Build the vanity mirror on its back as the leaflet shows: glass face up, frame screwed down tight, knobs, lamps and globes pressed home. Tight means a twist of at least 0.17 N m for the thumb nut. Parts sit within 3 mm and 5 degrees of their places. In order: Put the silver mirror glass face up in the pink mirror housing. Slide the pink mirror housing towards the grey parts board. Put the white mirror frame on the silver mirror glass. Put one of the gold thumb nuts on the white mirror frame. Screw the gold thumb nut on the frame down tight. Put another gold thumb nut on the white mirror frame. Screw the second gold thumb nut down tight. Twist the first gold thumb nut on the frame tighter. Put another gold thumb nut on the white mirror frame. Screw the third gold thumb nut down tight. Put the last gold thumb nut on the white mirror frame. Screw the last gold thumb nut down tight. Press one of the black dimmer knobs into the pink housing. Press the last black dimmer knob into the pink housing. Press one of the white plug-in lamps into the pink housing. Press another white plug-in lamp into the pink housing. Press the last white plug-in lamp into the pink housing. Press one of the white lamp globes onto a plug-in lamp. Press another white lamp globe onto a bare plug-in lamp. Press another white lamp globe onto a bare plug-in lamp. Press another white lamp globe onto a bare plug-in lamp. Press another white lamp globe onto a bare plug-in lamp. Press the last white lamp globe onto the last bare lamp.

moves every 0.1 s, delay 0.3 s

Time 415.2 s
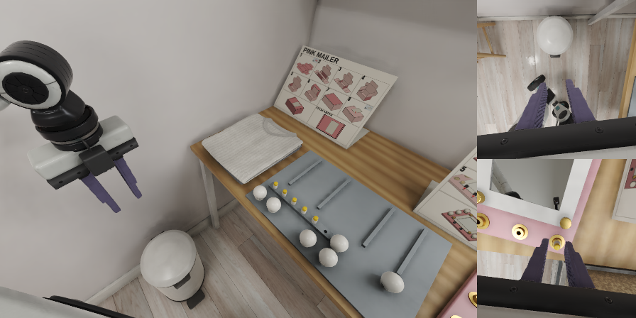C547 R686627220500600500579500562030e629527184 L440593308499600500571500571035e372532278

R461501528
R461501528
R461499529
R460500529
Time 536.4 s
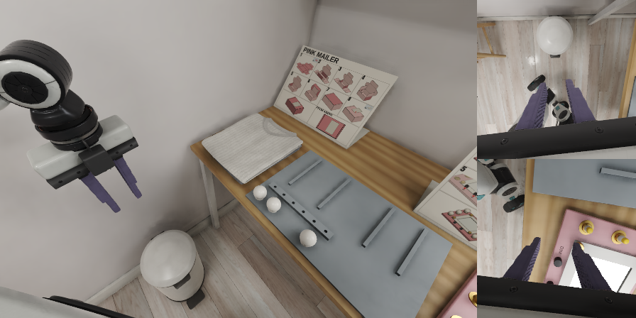C547 R607623243500600500578500562060e624516178 L440593308499600500571500571035e372532278

R466501535501500500497
R466501534
R466501534
R465501535500500500507
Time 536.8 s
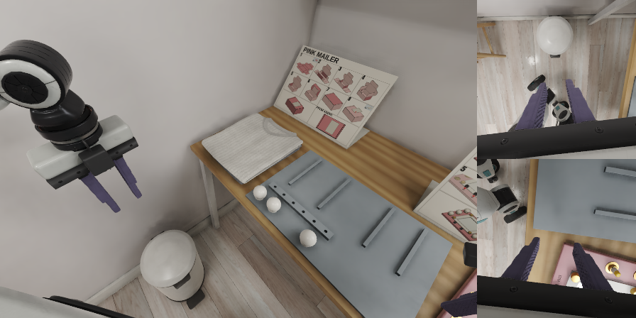C547 R592623259500600501578500562063e632538194 L440593308499600500571500571035e372532278

R464500535
R465500535e480526552
R465500534
R466500534
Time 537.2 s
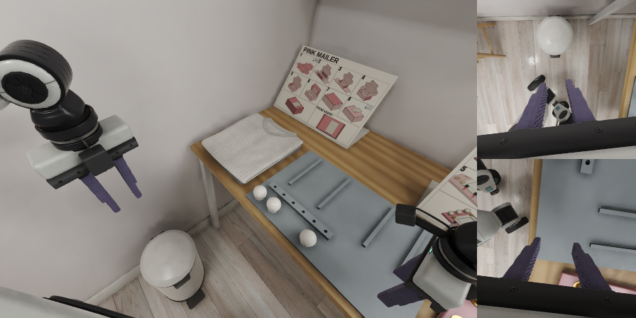C547 R576624274500600500579500562060e629560217 L440593308499600500571500571035e372532278

R465500535e474507544
R465501535e474499543
R467503533
R471507528
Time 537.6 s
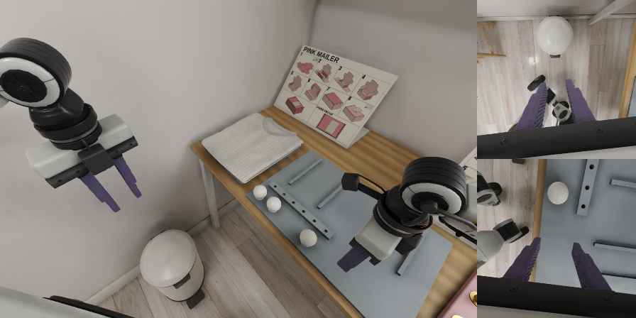C547 R561623290500600500579500562060e619569239 L440593308499600500571500571035e372532278

R479513520
R490519509
R498521502
R500518500
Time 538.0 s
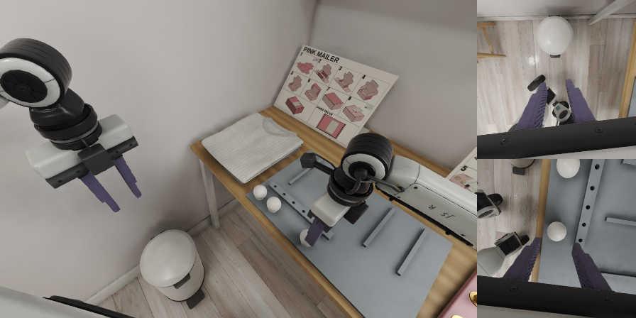C547 R548625303500600500578500562060e607570256 L440593308499600500571500571035e372532278

R500516500
R501515499
R501513499
R500510500
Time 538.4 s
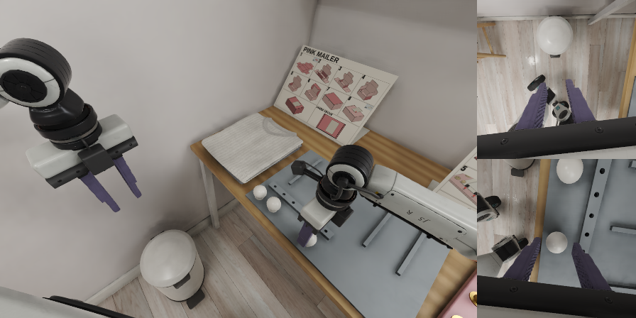C547 R546635305500600500578500562060e604574257 L440593308499600500571500571035e372532278

R500507501
R500503500
hold
hold
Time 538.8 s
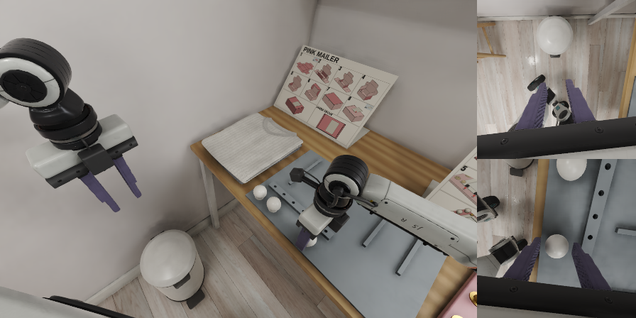C547 R546639305500600500578500562060e603575256 L440593308499600500571500571035e372532278

hold
R500501500500500500496
R500502500500500500492
R500503500
R500503500
hold
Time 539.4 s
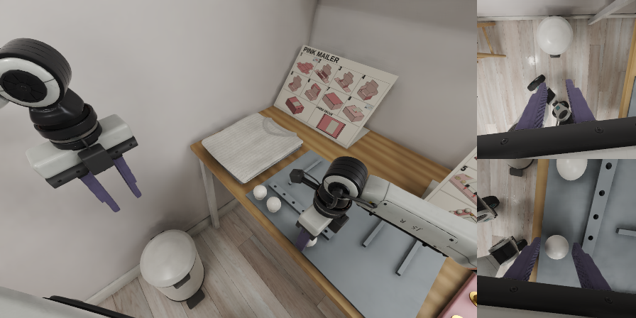C547 R546640305500600501578500562060e603575255 L440593308499600500571500571035e372532278

hold
R500500500500500500496
hold
R500500500500500500496
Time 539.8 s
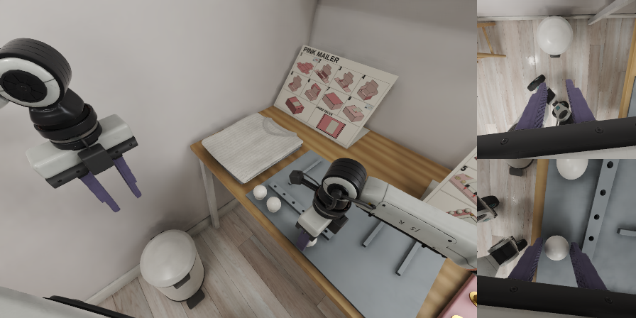C547 R547641305500600501578500562052e603576255 L440593308499600500571500571035e372532278

hold
R500500500500500500460
R500500500500500500460
R500500500500500500490
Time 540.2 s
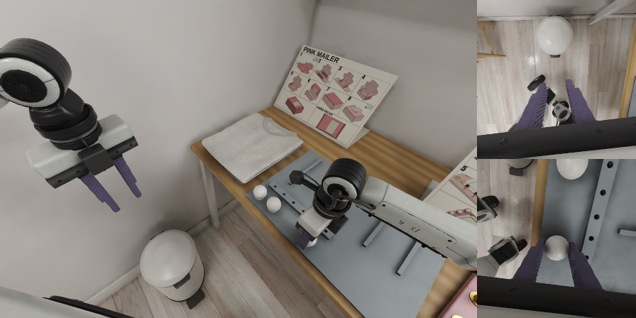C547 R547641305500600501578500562044e603576255 L440593308499600500571500571035e372532278

R500500500500500500490
R500500500500500500490
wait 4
R500494500
R500488500
R501481500
R501475500
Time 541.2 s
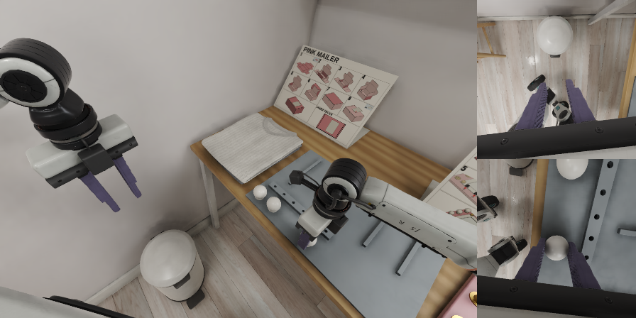C547 R547641305500600500578500562041e603576255 L440593308499600500571500571035e372532278

R500473500
R503474499
R513477497
R525481495
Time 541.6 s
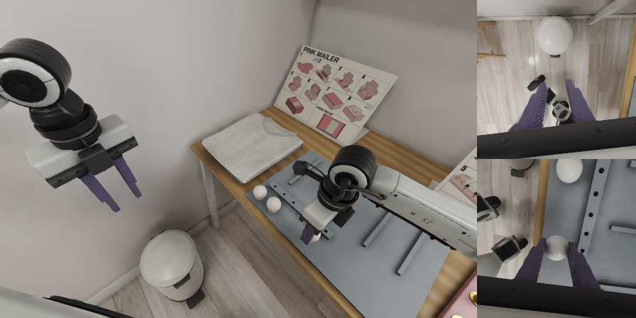C547 R547631305500600501578500562041e604573256 L440593308499600500571500571035e372532278

R536489493
R544497490
R547501489
R548500489
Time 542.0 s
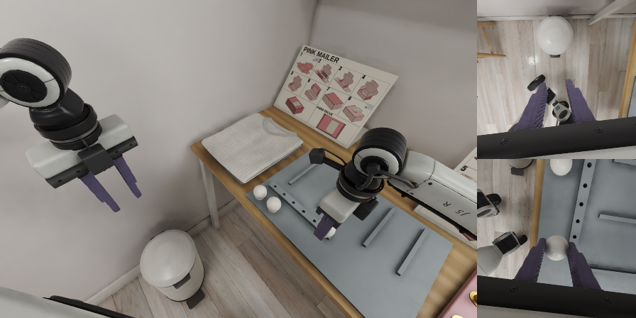C547 R557621302500600501578500562041e612567252 L440593308500600500571500571035e372532278

R547500489
R547501489
R547501490
R547500490
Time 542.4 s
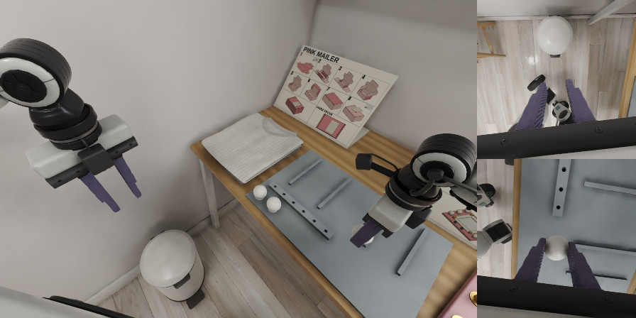C547 R575621298500600501578500562041e621563241 L440593308500600500571500571035e372532277

R547500489
R547500490
R547501490
R547501489
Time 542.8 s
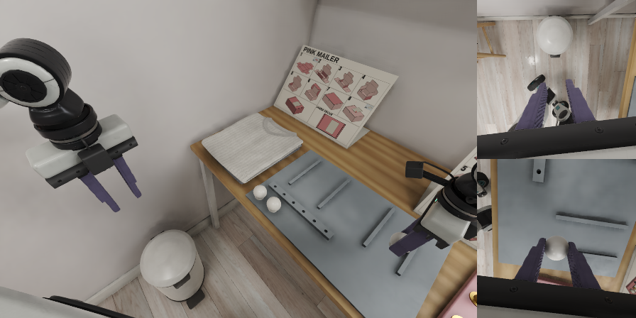C547 R599622292500600501578500562041e629556223 L440593308500600500571500571035e372532278

R547499490
R547498490
R547499490
R546500490
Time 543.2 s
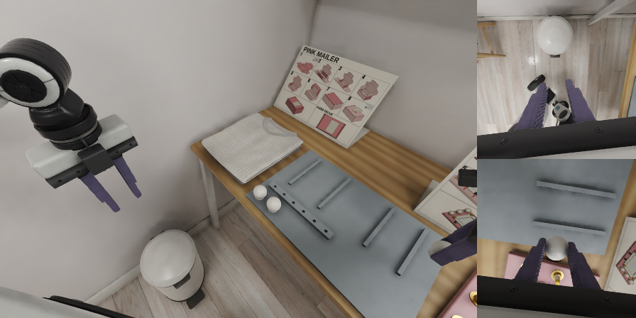C547 R620622287499600501578500562041e632550213 L440593308500600500571500571035e372532278

R547500490
R547500490
R542503491
R535506493
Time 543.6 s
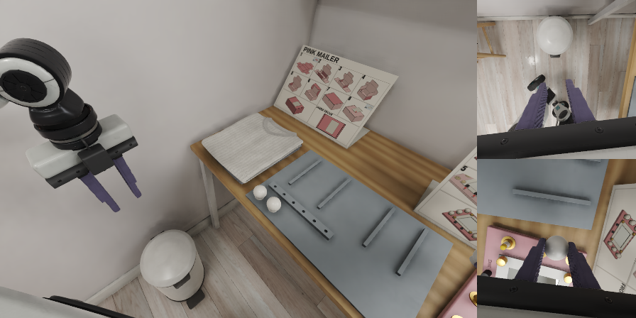C547 R640622283499600500578500562041e632547208 L440593308500600500571500571035e372532278

R521509496
R507510498
hold
R499502500
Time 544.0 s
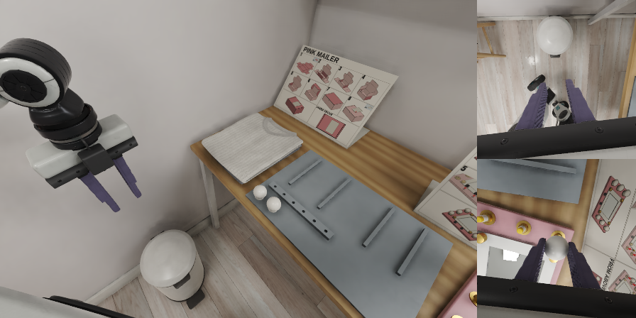C547 R655624279499600501578500562041e632548208 L440593308500600500571500571035e372532278

hold
R500500500
R500500500
R500502500
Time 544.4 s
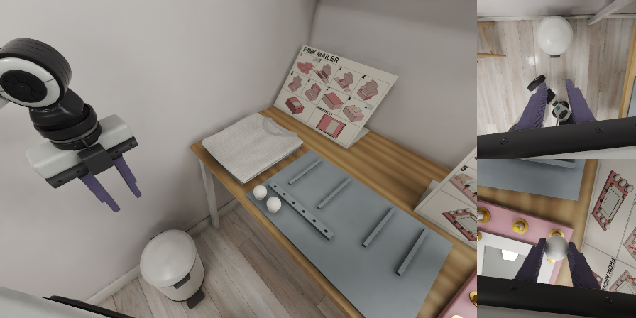C547 R656626279500600500578500562041e632548208 L440593308499600500571500571035e372532278

R500505500
R500509501
R500511501
R500512500
R500512500
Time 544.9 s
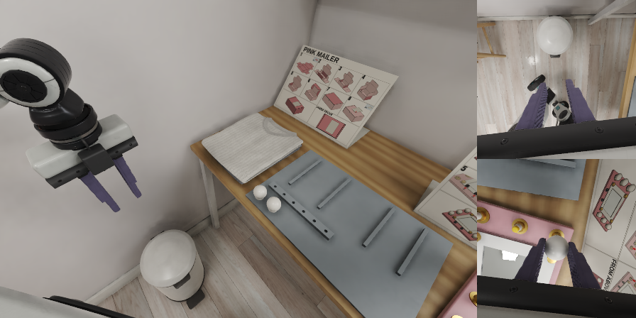C547 R656628279500600500578500562041e632549209 L440593308499600500571500571035e372532278

R500510500
R500507500
R500505500
R500505500
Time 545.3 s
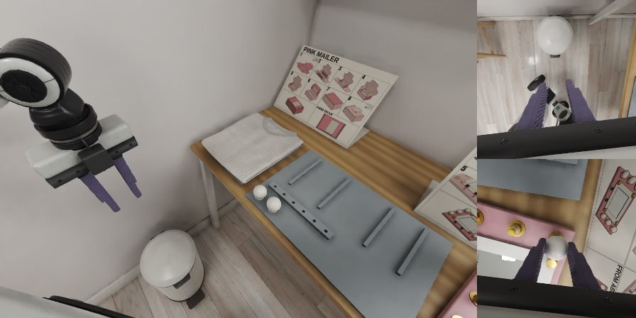C547 R655633279500600500578500562041e632550209 L440593308499600500571500571035e372532278

R500504500
R500503500
hold
hold
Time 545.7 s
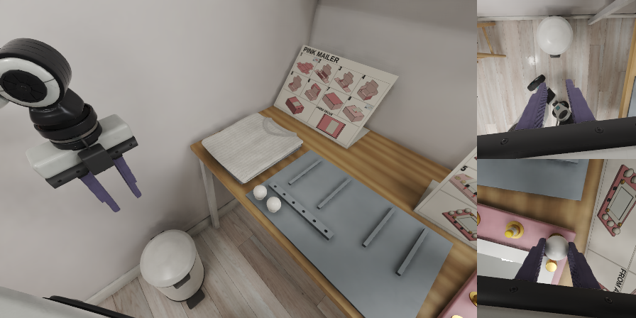C547 R655635279500600500578500562041e632551210 L440593308499600500571500571035e372532278

R500500500500501501500
hold
R500500500500500500500
hold
R500501500
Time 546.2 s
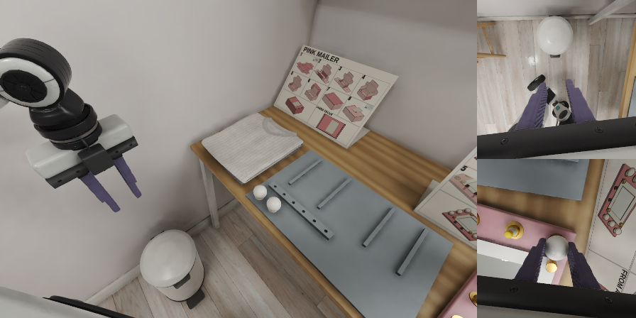C547 R655635279499600500579500562041e632551210 L440593308499600500571500571035e372532278

R501502500
R500503500
R500503500
R500504500
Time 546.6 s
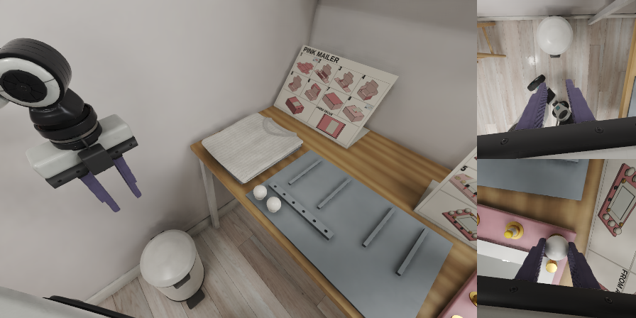C547 R655635279499600500579500561041e632551210 L440593308499600500571500571035e372532278

R500504500
R500504500
R500505500
R500506500
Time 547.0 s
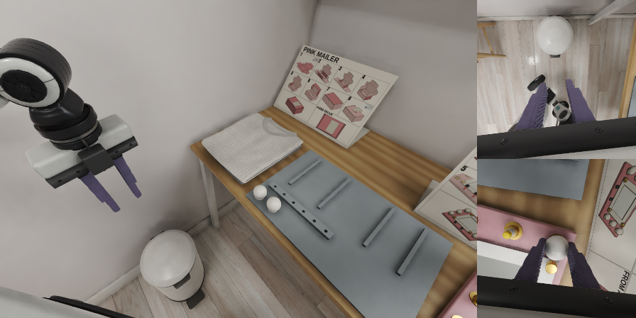C547 R656637279499600500579500561041e632552210 L440593308500600500571500571035e372532278

R500507500
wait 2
R500505500
R500503500
R500502500
R500500500
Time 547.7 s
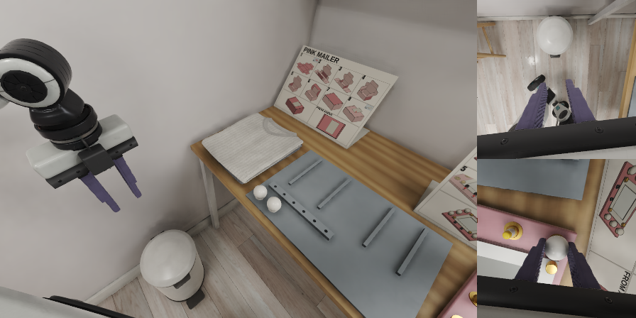C547 R656637279499600500579500562041e632552210 L440593308500600500571500571035e372532278

hold
R500499500
hold
R500498500
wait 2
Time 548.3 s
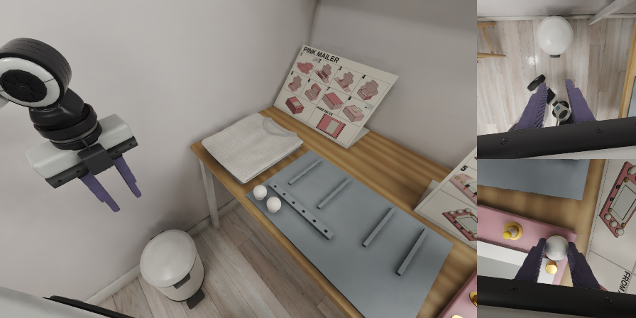C547 R655637279499600500579500562041e631552210 L440593308499600500571500571035e372532278

R500498500500500500515
hold
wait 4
R500498500
R500492500
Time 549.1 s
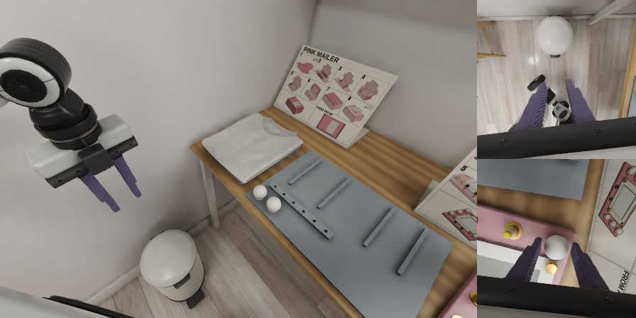C547 R656636279499600501579500562056e632551210 L440593308500600500571500571035e372532278

R500484500
R500478500
R496475502
R490475505
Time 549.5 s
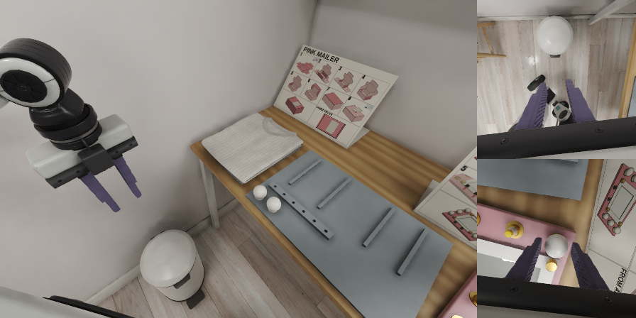C547 R656634279499600500579500562056e632551210 L440593308499600500571500571035e372532278

R479482508500500500504
R466492513
R458499516
R455500518
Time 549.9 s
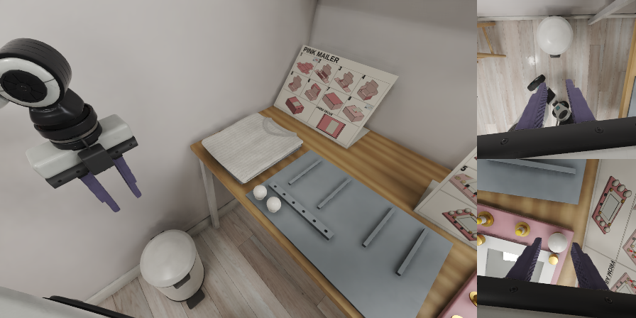C547 R651623281500600501579500562056e632548208 L440593308499600500571500571035e372532278

R455500518
R455500517
R455501517e496508520
R456501517
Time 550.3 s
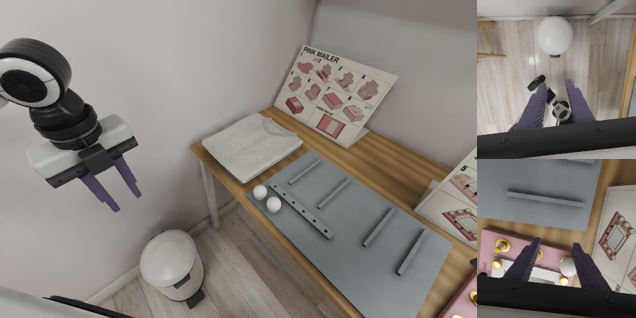C547 R632622289500600501579500562060e631551214 L440593308499600500571500571035e372532278

R455501517
R455502517
R455501518
R455500517
